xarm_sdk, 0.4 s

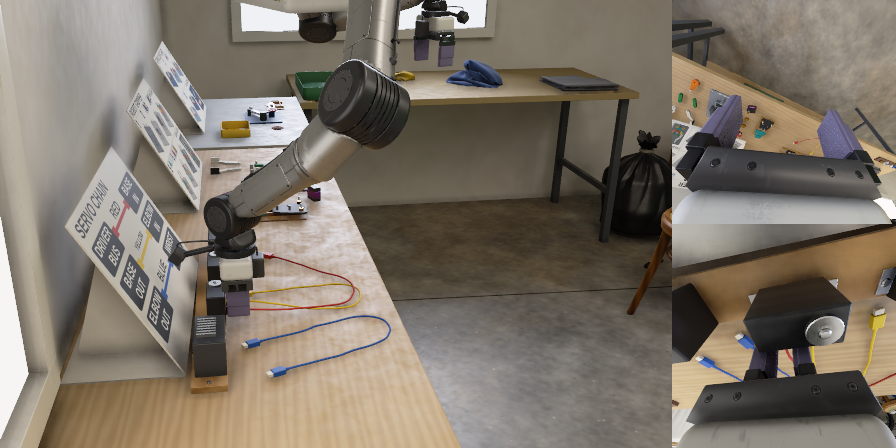R -238 -254 866, 0 0 -100, 33 95 0, 20. L 459 189 1182, 0 0 -100, 0 -100 0, 94. Base. Camera -618 -1353 1475, 43 82 -37, 89 -46 0
right.set_servo_cartesian([-238.4, -254.5, 865.7, -179.8, 0.3, 161.0])
right.set_gripper_position(179)
left.set_servo_cartesian([458.7, 188.7, 1182.2, -180.0, 0.0, 0.0])
left.set_gripper_position(850)
base.move(0.0, 0.0, 0.0)

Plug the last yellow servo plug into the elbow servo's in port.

right.set_servo_cartesian([-236.8, -254.1, 870.2, -179.9, 0.2, 161.0])
right.set_gripper_position(252)
left.set_servo_cartesian([458.5, 188.7, 1182.2, -180.0, 0.0, 0.0])
